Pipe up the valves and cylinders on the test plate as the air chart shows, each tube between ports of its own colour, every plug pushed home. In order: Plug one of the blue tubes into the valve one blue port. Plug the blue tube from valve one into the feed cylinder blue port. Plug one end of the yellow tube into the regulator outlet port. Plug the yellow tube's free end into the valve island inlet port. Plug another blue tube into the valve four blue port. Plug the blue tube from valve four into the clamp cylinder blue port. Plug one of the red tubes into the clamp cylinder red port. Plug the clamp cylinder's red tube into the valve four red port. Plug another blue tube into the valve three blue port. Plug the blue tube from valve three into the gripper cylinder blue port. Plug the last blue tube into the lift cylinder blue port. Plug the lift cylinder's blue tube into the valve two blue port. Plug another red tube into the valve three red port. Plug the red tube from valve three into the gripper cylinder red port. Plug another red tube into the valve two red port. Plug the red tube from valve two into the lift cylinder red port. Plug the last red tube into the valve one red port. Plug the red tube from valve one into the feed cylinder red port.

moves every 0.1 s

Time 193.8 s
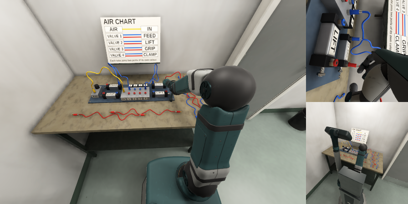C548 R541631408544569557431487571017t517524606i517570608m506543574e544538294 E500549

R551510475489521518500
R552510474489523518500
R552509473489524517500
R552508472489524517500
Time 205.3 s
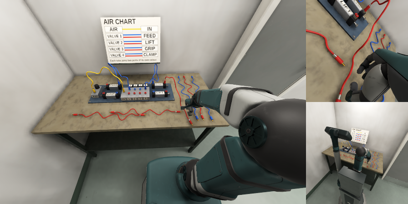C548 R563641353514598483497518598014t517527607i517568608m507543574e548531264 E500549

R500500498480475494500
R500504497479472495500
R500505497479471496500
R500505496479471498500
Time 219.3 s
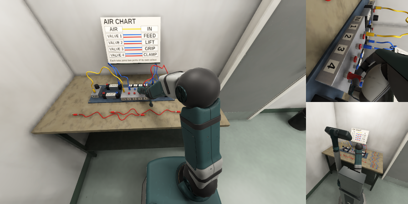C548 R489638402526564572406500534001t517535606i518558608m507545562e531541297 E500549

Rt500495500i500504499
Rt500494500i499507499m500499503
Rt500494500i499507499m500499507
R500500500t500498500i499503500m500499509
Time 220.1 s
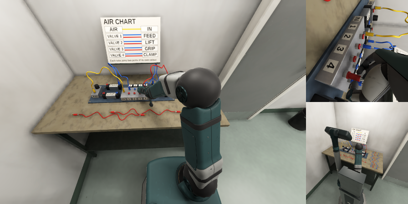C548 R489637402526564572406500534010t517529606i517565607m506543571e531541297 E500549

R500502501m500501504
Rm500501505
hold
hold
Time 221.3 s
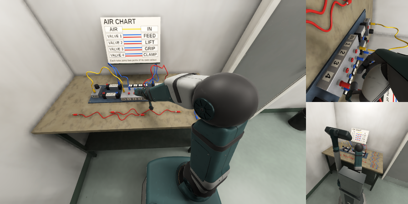C548 R489629385524567570404507527014t517527606i517567608m506544575e537534281 E500549

R545503481483500484500
R551506484481500483500
R554507486480500483500
R556508487479500484500
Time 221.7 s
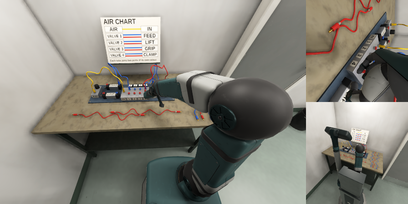C548 R508631377541574553409534522013t517527606i517567608m506544575e541533276 E500549

R557508488478500485500
R557508489478499487500
R558508490477499489500
R559508489476499491500
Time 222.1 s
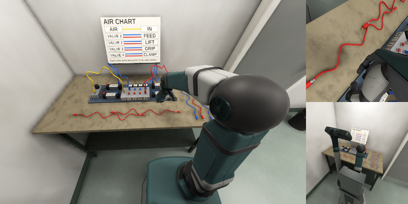C548 R530634370554578531417555507013t517527606i517567608m506544575e543534280 E500549

R560508490475499493500
R560507489475499496500
R559507489475499498500
R558507489475499501500
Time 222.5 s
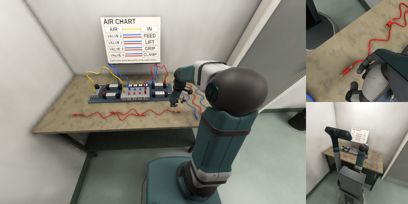C548 R554637365560580505421560485013t517527606i517567608m506544575e547537291 E500549

R557507489474500504500
R556507489475500507500
R555507490476501509500
R554507490476501512500
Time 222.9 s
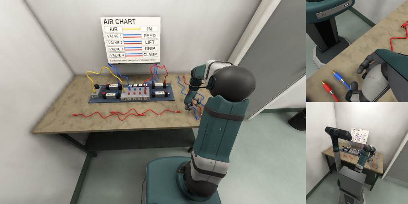C548 R578639359552582477417544466013t517527606i517567608m506544575e557545306 E500549

R553508490477502514500
R551510490480502516500
R545512491483503515500
R537514492486503513500
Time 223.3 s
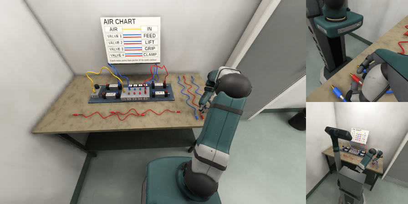C548 R599643353533582453409514460013t517527606i517567608m506544575e573560319 E500549

R525516494491503509500
R514517495495502506500
R505511497
hold
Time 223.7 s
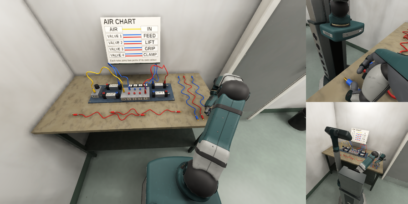C548 R606648350524580444407501462013t517527606i517567608m506544575e581569323 E500549

hold
hold
hold
hold
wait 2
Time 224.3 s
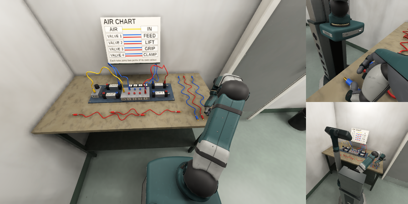C548 R606648351524580445408501462013t517527606i517567608m506544575e581569323 E500549

R500500501
hold
hold
hold
R500507497
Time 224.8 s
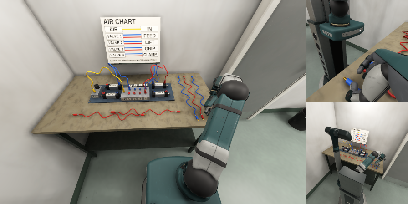C548 R606648351524580445408501462013t517527606i517567608m506544575e581569323 E500549

R501514495499501500500
R502517494
R502516495500501500500
R501513496
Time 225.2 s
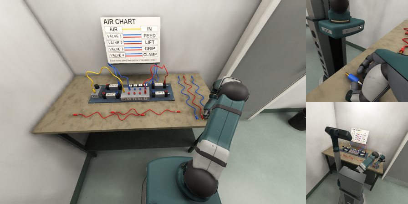C548 R607654349523579444407501463013t517527606i517567608m506544575e582571324 E500549

R501510498
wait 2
R500502500t500500501
hold
Rt500504501i500496501
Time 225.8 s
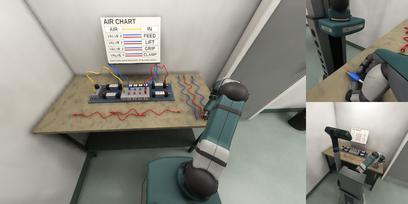C548 R607657348523580444407501463013t518527606i518567607m506544575e583571324 E500549

R501502499
R500502500t500504500i500496501
Ri500496501
Ri500495500
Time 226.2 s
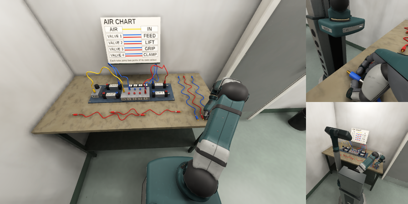C548 R607657348523580444407501463006t518531606i518563608m506543574e583571324 E500549

Rt499502500
Rt499503500i500495500
Rt499500500i500500501
Rt500507497i501493497m500500498
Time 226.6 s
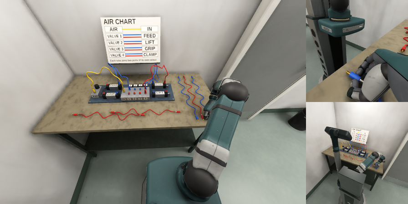C548 R607657348523580444407501463004t518532606i518560608m506543574e583571324 E500549

Rt502515491i503486491m500500497
Rt502521487i504481487m500500497
R500502500t502519488m500500497
Rt502520490i504481488m500500497
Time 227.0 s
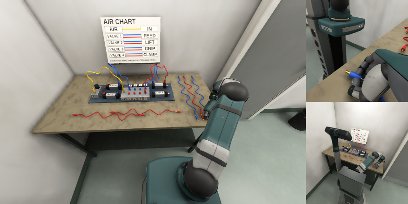C548 R607657348523580444407501464000t518536604i519558607m506544570e583571324 E500549

Rt502519490m500500497
Ri504480487m500500497
Rm500500497
R499501500
R499495500m500500497
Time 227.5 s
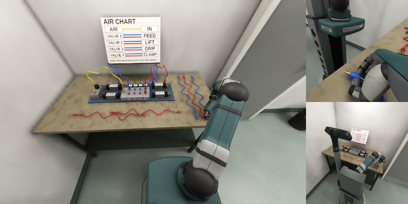C548 R607657348523580444407501464000t518536605i519558607m506544566e583571324 E500549

R499487500
R499478500t503517491i504481487m500500497
R500475500t502513493i503484490m500501498
R500478500t502509496i502488493m500501498
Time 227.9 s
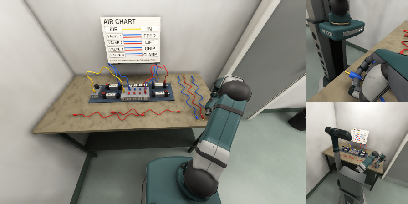C548 R607649348523580444407501463000t518536605i519558608m506544563e582568322 E500549

R500483500t502507497i502490494
R500490500
hold
hold
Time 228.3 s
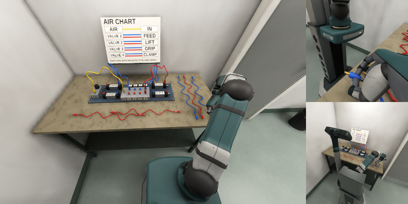C548 R607645348523580444407501464001t518535605i519558608m506545562e581566321 E500549

hold
R501488498500501499500
R502475495501503497500
R504462487504506494500
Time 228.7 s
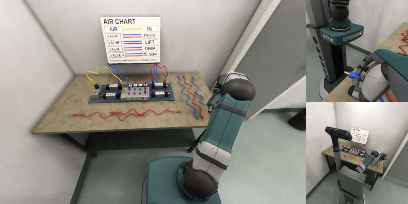C549 R607642348523579444406502465001t518535605i520558608m506545562e580563318 E500549

R506456479506508491500
R507451473508511489500
R507450469509513487500t502510496i502488492m500500501
R507450468510514486500t502512494i502486490
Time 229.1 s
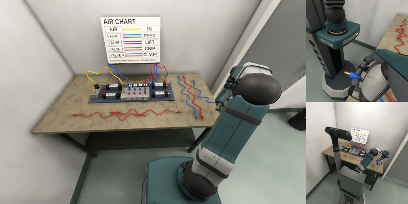C548 R610621337528582449404520480001t518535605i519558608m506545562e575547302 E500549

R507450468510514486500t502515493i503485489
R507451468510514487500t503517491i504483488
R507452468510515487500t503519490i504481486
R507452467510516486500t504519489
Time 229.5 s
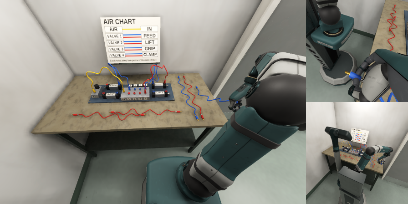C548 R614601324534583456408540505001t518536605i519557607m506545563e565536282 E500549

R507452468510516486500t504520489i505479485
R508452469510516486500
R508452470510517486500
R506451470510517486500
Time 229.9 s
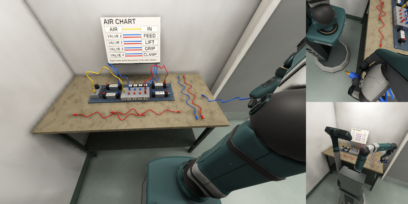C548 R618581310540582460422554532000t518535605i519557607m506545563e554532267 E500549

R503451472509516487500
R497453478507513489500
R490456485506508492500
R481460494504502495500
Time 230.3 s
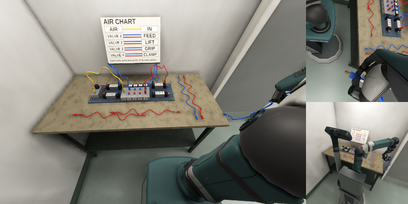C548 R617562301546580461439560552000t518536605i519557607m506545563e545531260 E500549

R473464501502496497500t503517491i504482487m500500499
R468472511501492499500t502513494i503486490
R463481519500490500500t503514494i504485490
R458490528501488500500t503517492i504483488
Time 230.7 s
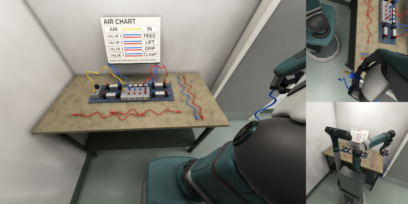C548 R605550304551579467436561548001t518535606i519557607m506545562e542532256 E500549

R455497533501487499500t503519490i504481486
R453504535502487499500t504521488i505480484
R452508536502487500500
R451511536502487500500
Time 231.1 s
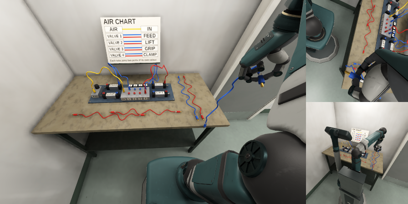C548 R587550318557580479429560537000t518536605i519557607m506545562e542532252 E500549

R451513535503486500500
R450514534504487500500
R450515533505488500500
R449516533505488500500
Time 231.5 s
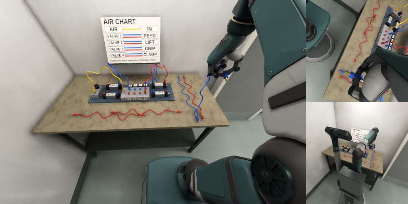C548 R568555332560580493424559527000t518536605i519557607m506545562e546532251 E500549

R449517532505489501500
R448517531506490501500
R448518530506490502500
R447519530507491502500
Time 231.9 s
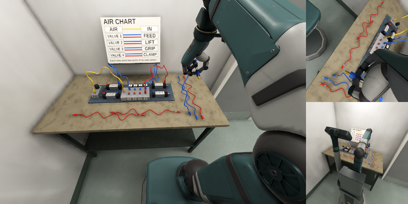C548 R549561345559581507420557519000t518536605i519557607m506545562e548532255 E500549

R447519529507492503500
R448520529507493503500
R448521528507493503500
R449522528508494504500
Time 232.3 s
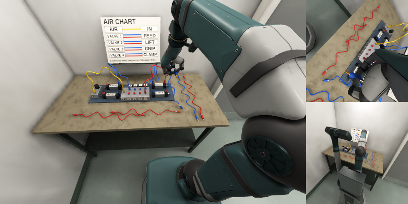C548 R529569357555581520416552516000t518536605i519557607m506545562e547531262 E500549

R449522528509494505500
R450523528509495505500
R450524528509495505500
R451525528510495506500
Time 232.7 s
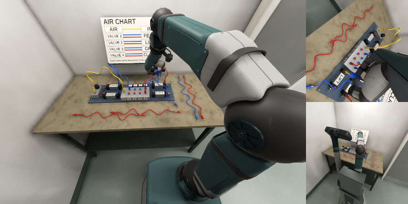C548 R512576368549582531413546516000t518536605i519557607m506545562e544532270 E500549

R452526528511495506500
R454528528511496507500
R456530529512496507500
R458532530513496508500
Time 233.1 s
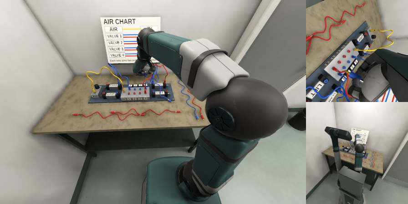C548 R492588382539580547408535517000t518536605i519557607m506545562e539533277 E500549

R461534530515496509500t504520489m500500501
R465538531516497509500
R470541532517497509500
R477545534519498509500
